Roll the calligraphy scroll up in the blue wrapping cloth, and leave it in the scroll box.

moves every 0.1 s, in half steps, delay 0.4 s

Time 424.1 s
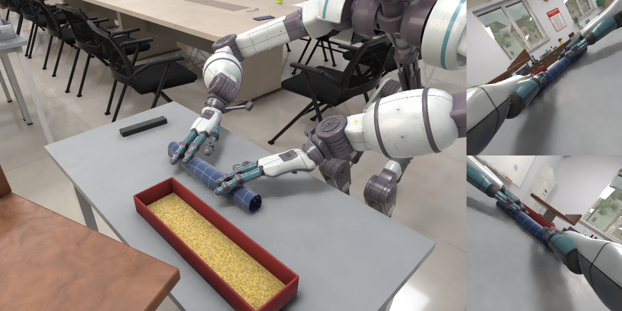C534 R476654475482592466457462418036t573628591i538679618m506690626e498618631 L516654430464592488588538529036t572372592i537321618m506311626e652563396

R487512488i500496505 L486510489i501503504
L490508493
R497508498 Li501504505
hold
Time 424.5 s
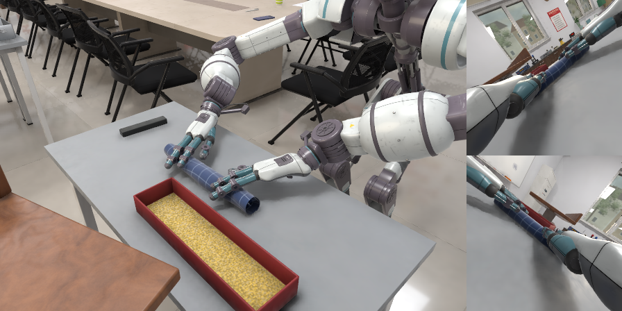C534 R472655472483592466457462419035t573628591i538677619m506690626e497619627 L513655427463592488588538529035t572372592i537322618m506311626e649565396

Li501505506
hold
Ri500496505
Li501505506
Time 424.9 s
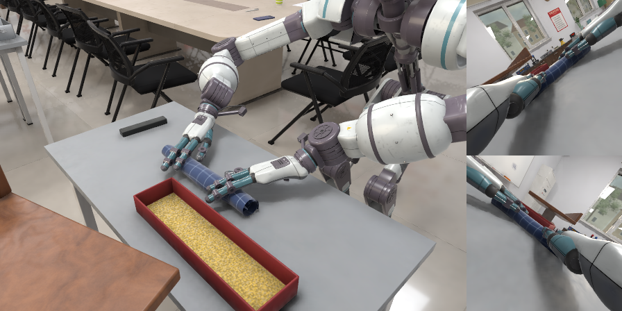C534 R471656471483592465456461419036t573628591i537678618m506690626e497619626 L511655426463592488587539529036t572372592i537321618m506311626e648565396

Ri500495506
Li502505506
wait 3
Li501506506
hold
Li501505505
Ri500495506 Li501504504
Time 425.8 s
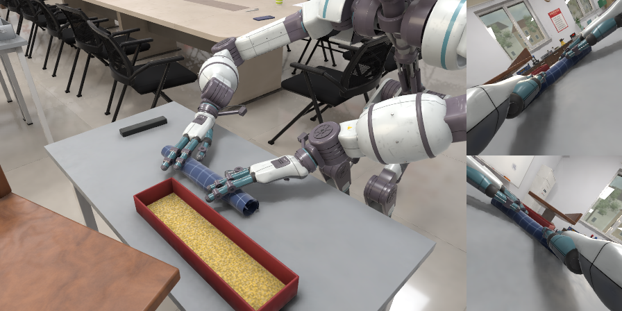C534 R471655471482592465456461419035t573628591i537678619m506690626e497619626 L511655426463592488587539529035t572372592i538322619m506311626e649565396

hold
Li501503503
Ri500495505
Li500502503
hold
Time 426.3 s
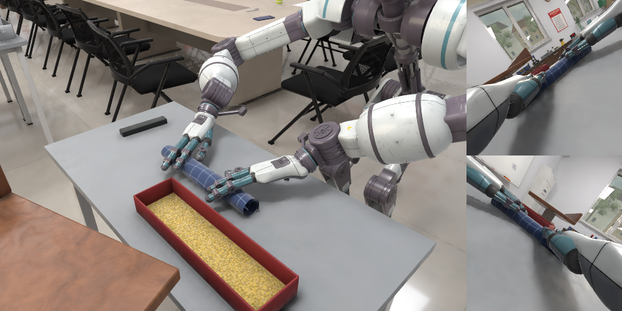C534 R471655471482592465457461419035t573628591i538678619m506690626e497619626 L511655426463592488587539529034t572372592i538324621m506311626e649565396

hold
Rt500500501
Ri500497503
Rt499500501
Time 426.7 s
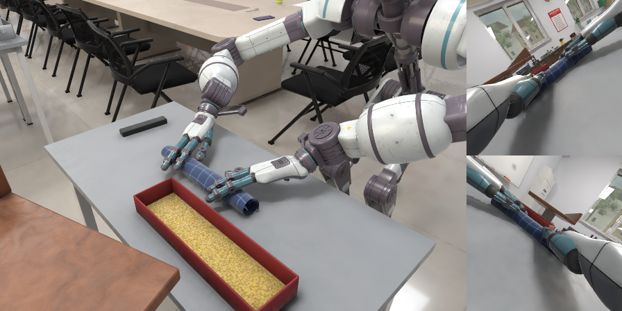C534 R471656471482592465456461419035t573628591i537676620m506690626e497619626 L511655426463592488587539529035t572372592i538323620m506311626e649565396

Ri500498503
hold
Ri501498503
hold
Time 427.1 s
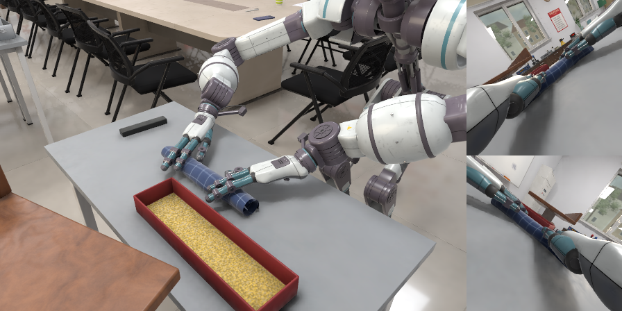C534 R471656471483592465456461419034t573628591i537676621m506690626e497619626 L511655426463592488587539529035t572372592i538322619m506311626e649565396

hold
hold
hold
R499500502t499500501i500496504e494488498 L500492500
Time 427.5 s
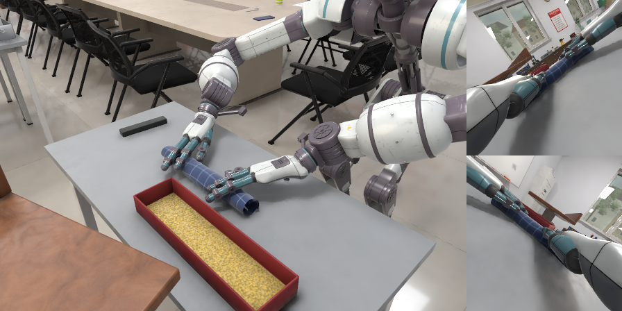C534 R471656471483592465456461419035t573628592i537678619m506690626e497619626 L511655426463592488587539529035t572372592i538322619m506311626e649565396

R499492502 L500472500
R498480499t498501500 L499456502
R498472499t499501500i501500500 L500450503i500499498
R500466500t501500499i500502497 L506448499i500497497
R500466500i500503497e496490499 L510452493500498497500i500497497e517464501
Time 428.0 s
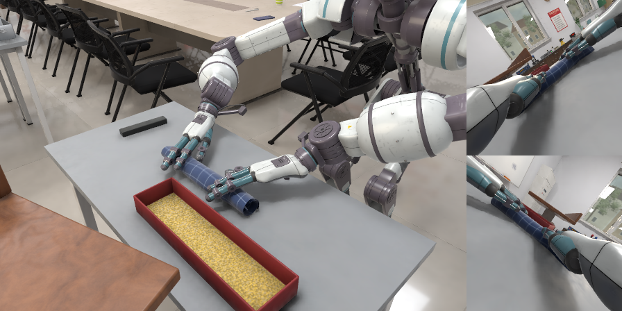C534 R471655471483592466456462419034t573628592i538675622m506690626e496618626 L511653426463592488588538529034t572372592i538326623m506311626e649562397

R501466498t500500499e491482498 L522452487501496496500
R502466497501502498500t499500500 L536452479502496494500
R503464492504504498500 L550452470503496492500
R507464485507506498500 L563454467503494490500
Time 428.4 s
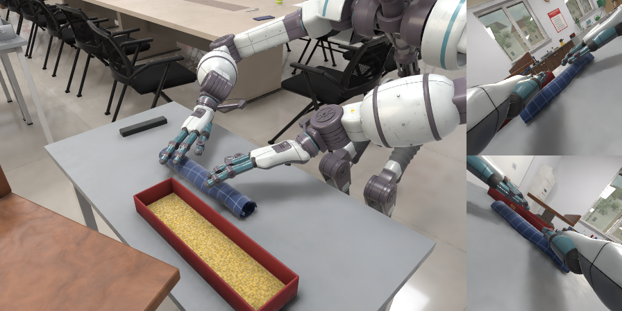C534 R470649471483593467456462418034t573628592i538675621m506690626e495616626 L512643426464593488588538529035t572372592i538323620m506311626e650556397

R508464473509510494500 L572458464504492488500
R509466464510512493500 L574460466504492488500i500500499
R509466459513514492500 L573464467504492491500
R511468456514514491500 L570468468504494491500
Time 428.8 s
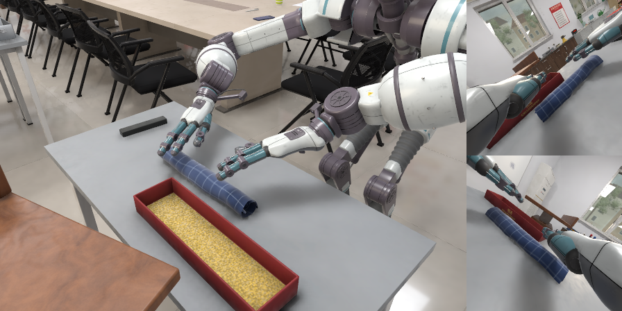C534 R471641469483594469454465419035t572628592i538677620m506690626e493612622 L523632420470595488589533533035t572372592i538323620m506311626e663544397

R511470456514514491500 L570472468504494491500
R510474457513514492500e487480418 L568472466503494492500
R511476458513514492500 L567476468503494492500
R513478460510512493500 L564480468503494492500
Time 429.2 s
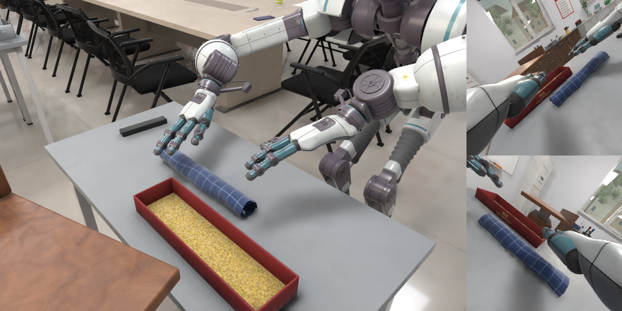C534 R473634463486597478445474421035t572628592i538677620m506690626e491611612 L537625414475596490588527538035t572372592i538323619m506311626e675538399

R512482461509512494500 L563482470502494494500
R509484464509510494500 L562484472502494494500
R511486466508508493500 L561486473502494494500e566518512
R510488467508508493500 L555488477502494494500e562524512
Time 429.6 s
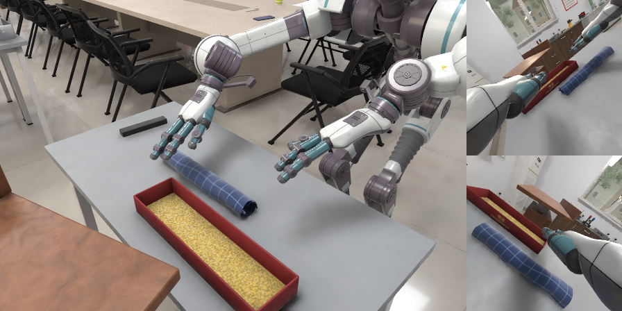C534 R476629454491599489436486425035t572628592i538677620m506690626e488608594 L552619407481598491588521543035t572372592i538323619m506311626e692535402

R509492469506508495500 L551490479501496496500e553524513
R507494470505506496500 L547492478501496496500e550524513
R507494475504506495500 L540494480501496496500
R507494480504506495500 L535498487
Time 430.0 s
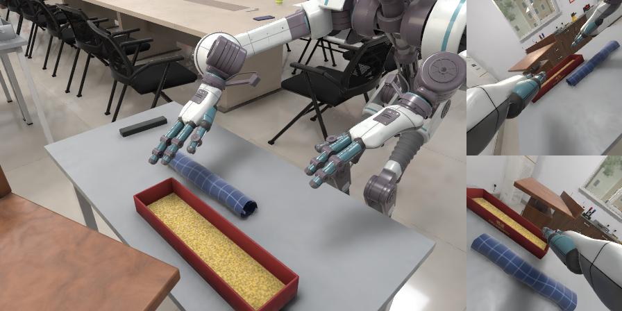C534 R479626446497600496429495430035t572628592i538677620m506690626e489605578 L567616401485599492586517547035t572372592i538323619m506311626e710539406

R504494488 L519498492501498498500
L507500498
hold
hold
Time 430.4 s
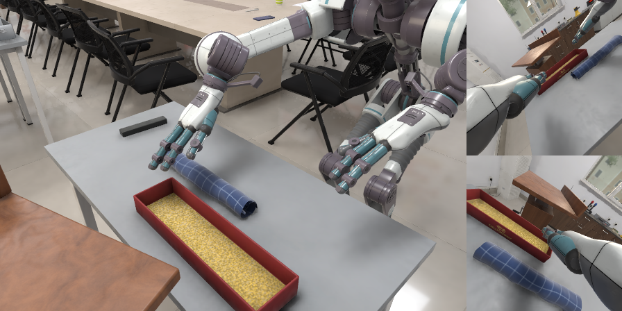C534 R480624440500600499426500433035t572628592i538677620m506690626e490603569 L576614397487599492586515549035t572372592i538323619m506311626e720544408

hold
hold
Rt504498501i499498502
Rt523478514i497488513m500492508
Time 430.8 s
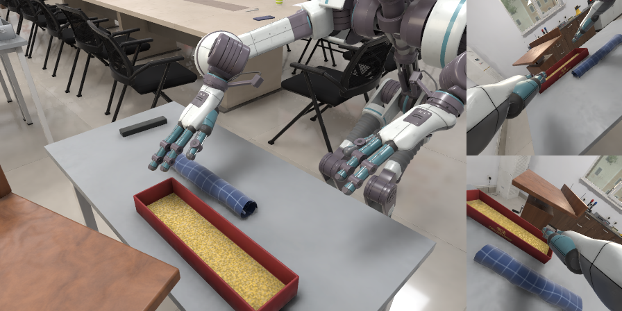C534 R481624440500600500426500433035t572628592i538677620m506690626e490603568 L577614397488599493586514550035t572372592i538323619m506311626e721544408

Rt526443536i495472524m500473520
Rt499410553i494462527m500460522
Rt447394547i495472517m500462516
Rt432417524m500473509
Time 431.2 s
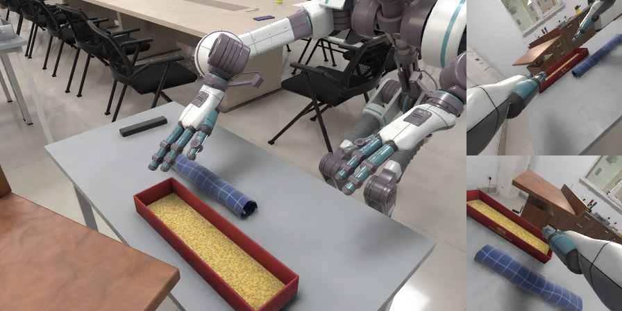C534 R481624440500600500426500433037t580623595i537673624m506687628e490603568 L577614397488599493585514550035t572372592i538323619m506311626e721544408

Rt444451504i499490504m500482504
Rt477478497
Rt493491497
Rt496497499i500499501
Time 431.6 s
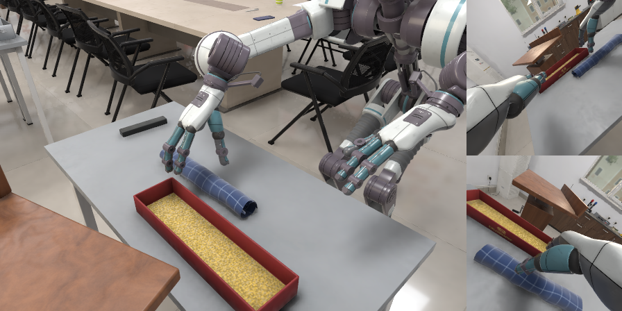C534 R481624440500600500426500433110t549508655i530637650m506641653e490603568 L577614397488599493585514550035t572372592i538323619m506311626e721544408

R500502500t496506501i500492501m500496500
R500504500502500501500t497510501i500488501m500492500
R498506499t499512501i500487500m500490500
R498506499t500511500i500490500m500490500
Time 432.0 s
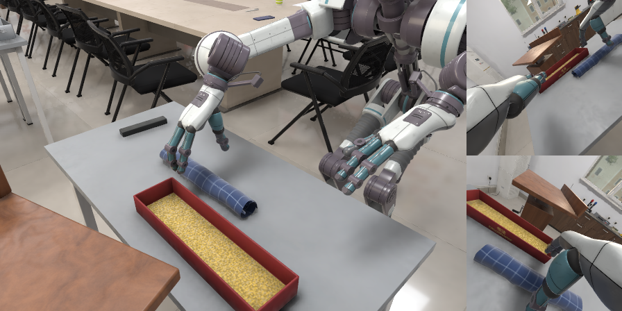C534 R481624440500600500426500433119t524486652i530630653m506631654e490603568 L577614397488599493585514550035t572372592i538323619m506311626e720544408

R498510499i500490500m500490500
R498512499t500502498m500489500
R498516499t500501498i500494500m500489500
R498520499t500505500i500496501m500495501
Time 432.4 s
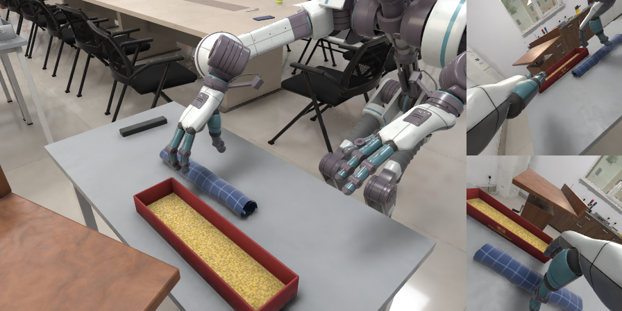C534 R480625440500600500426500433097t521499655i530614654m506620654e490603568 L577614397488599493585514550035t572372592i538323619m506311626e720544408

R500524500i500497500m499495500e501506506
R500526500t500506500e502506507
R500526500e502510507
R502528501t499500500
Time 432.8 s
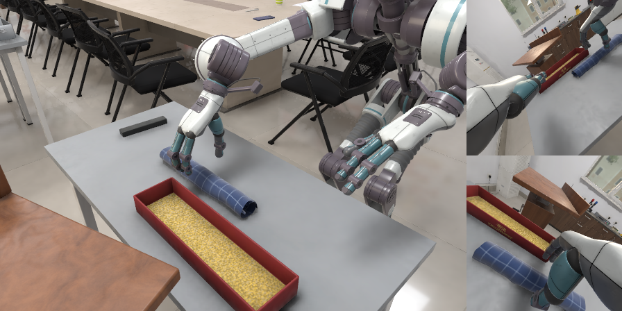C534 R480629440500600500426500433082t522504653i530606655m506607654e490605569 L577614397488599493585514550035t572372592i538323619m506311626e720544408

R500526500t500504500i500497500m500498500
R498520499t500502500i500500501m501500500
R498516499t500503500i500499500m500499500
R498512499t500501500i500502500m500501500
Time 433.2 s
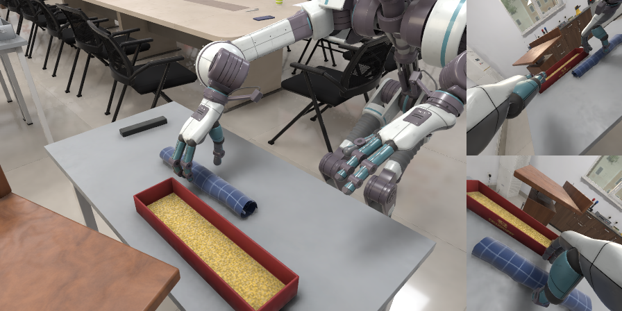C534 R480634440500600500426500433074t522509653i530604654m505605654e491607570 L577614397488599493585514550035t572372592i538323619m506311626e720544408

R500508500i500501500
R500506500
R500504500
hold
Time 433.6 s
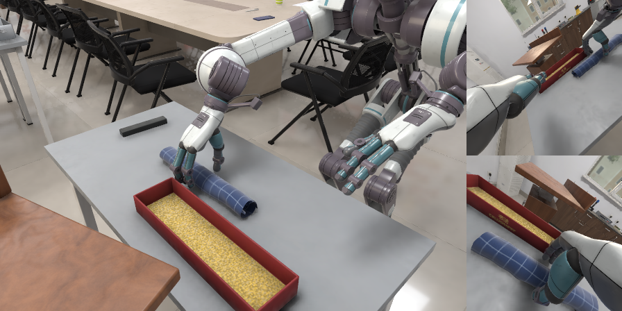C534 R480638439500600500426500433071t521512653i530603655m506604654e491609570 L577614397488599493585514550035t572372592i538323619m506311626e720544408

hold
Rt500504500i500497500m500497501
Rt500505500i500496500m500495501
Rt500505500i500496500m500495500
Rt500504500i500495500m500495500
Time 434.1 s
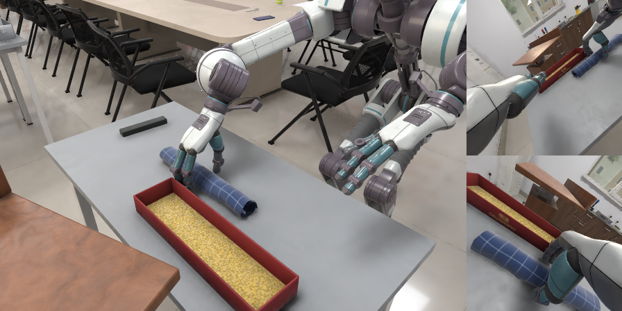C534 R480639439500600500426500433072t522512653i530604655m506604654e491609570 L577614397488599493585514550035t572372592i538323619m506311626e720544408

Rt500504500i500495500m500494500
Ri500495500m500495500
Rt500504500i500495500m500494500
Rt500504500i500494500m500494500
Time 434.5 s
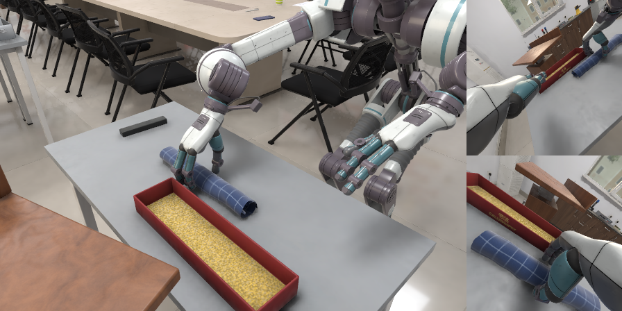C534 R480639439500600500426500433061t522518653i530599655m506599655e491609570 L577614397488599493585514550035t572372592i538323619m506311626e720544408

Rt500504500i500494500m500495500
Rt500504500i500494500m500494500
Rt500504500i500494500m500494500
Rt500504500i500494500m500494500
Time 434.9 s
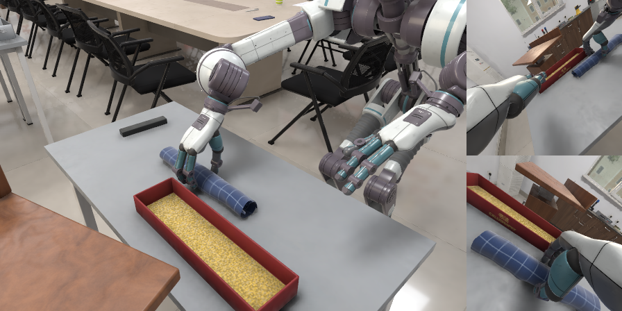C534 R480639439500600500426500433051t522521653i530593655m506592655e491609570 L577614397488599493585514550035t572372592i538323619m506311626e720544408

Rt499505500i500494500m500494500
Ri500494500m500494500
Rt500502499i500493499m500493499
Rt500502499i500492499m500498499
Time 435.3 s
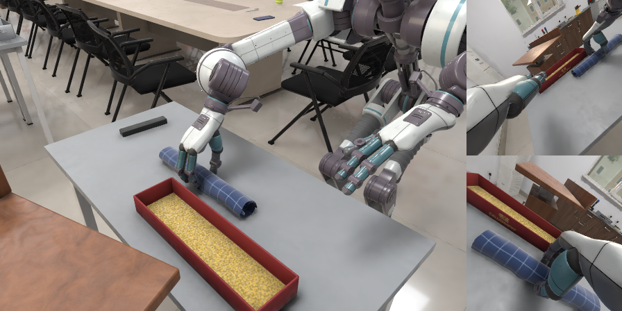C534 R480639439500600500426500433039t522525653i530585655m506584655e491609570 L577614397488599493585514550035t572372592i538323619m506311626e720544408

Rt500511498i500493498m500496498
Rt501521497i500490497m500494498
Rt502528495i500485495m501492497
hold
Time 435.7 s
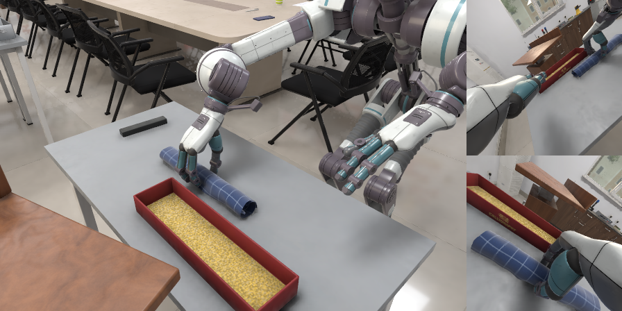C534 R480639439500600500426500433039t521522654i530581655m506581656e491609570 L577614397488599493585514550035t572372592i538323619m506311626e720544408

R500502500t502528494
hold
hold
hold
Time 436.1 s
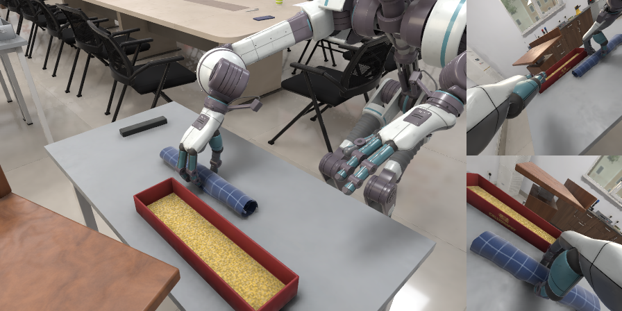C534 R480639439500600500426500433038t521522654i530580655m506581655e491609570 L577614397488599493585514550035t572372592i538323619m506311626e720544408

hold
hold
hold
hold
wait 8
